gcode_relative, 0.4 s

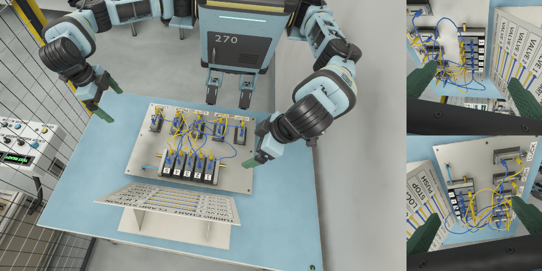R 523 -381 323, -4 34 -94, -99 -10 1, 110. L 619 75 340, -9 -37 -93, 97 -25 1, 110. Base. Camera 943 -26 911, -51 -7 -86, -15 99 1

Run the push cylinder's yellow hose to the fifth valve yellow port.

M2
